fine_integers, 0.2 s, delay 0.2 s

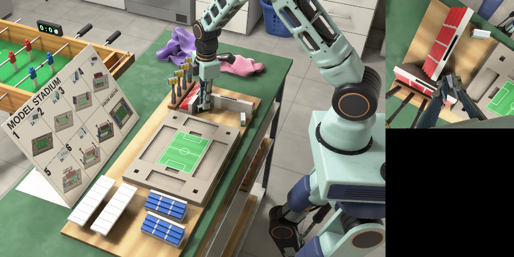R 417 -285 52, 0 1 -100, -44 90 0, 13. Base. Camera 379 912 1016, 5 -74 -67, -100 -7 0
41666,-28513,5236,-7053,30558,67,1317,0,0,0

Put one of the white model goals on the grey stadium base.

41910,-27077,10495,-5936,30667,144,742,-5,-3,0
